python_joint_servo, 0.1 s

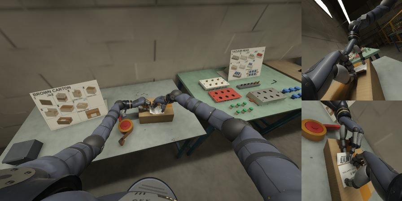R joints 62 13 -78 62 73 -45 -15, 616 30 899, 0 0 -100, 52 86 0, 52, tips 14 13 124, 21 80 125, 3 79 125, -12 80 122, -27 82 109. L joints 31 13 -11 51 105 -71 -90, 603 91 916, 16 -74 -66, -32 59 -74, 8, tips 14 -29 124, 16 -59 126, 6 -45 70, -10 -41 62, -21 -39 56. Torso joints 801. Base. Head 9 47. Camera 127 12 1512, 67 11 -73, 16 -99 0
right.servo_j([1.075, 0.232, -1.367, 1.082, 1.270, -0.781, -0.268])
right.gripper.move(0.052)
right.move_thumb(0.014, 0.013, 0.124)
right.move_index(0.021, 0.080, 0.125)
right.move_middle(0.003, 0.079, 0.125)
right.move_ring(-0.012, 0.080, 0.122)
right.move_little(-0.027, 0.082, 0.109)
left.servo_j([0.536, 0.229, -0.191, 0.890, 1.840, -1.236, -1.570])
left.gripper.move(0.008)
left.move_thumb(0.014, -0.029, 0.124)
left.move_index(0.016, -0.059, 0.126)
left.move_middle(0.006, -0.045, 0.070)
left.move_ring(-0.010, -0.041, 0.062)
left.move_little(-0.021, -0.039, 0.056)
torso.move(0.801)
base.move(0.000, 0.000, 0.000)
head.move(0.158, 0.820)

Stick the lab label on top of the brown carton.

right.servo_j([1.060, 0.230, -1.367, 1.068, 1.273, -0.763, -0.285])
right.gripper.move(0.036)
right.move_thumb(0.016, 0.020, 0.125)
right.move_index(0.021, 0.079, 0.125)
right.move_middle(0.003, 0.078, 0.125)
left.servo_j([0.539, 0.236, -0.187, 0.884, 1.844, -1.245, -1.570])
left.gripper.move(0.009)
left.move_thumb(0.016, -0.028, 0.124)
left.move_index(0.016, -0.061, 0.125)
left.move_middle(0.006, -0.045, 0.072)
left.move_ring(-0.010, -0.041, 0.064)
left.move_little(-0.021, -0.039, 0.058)
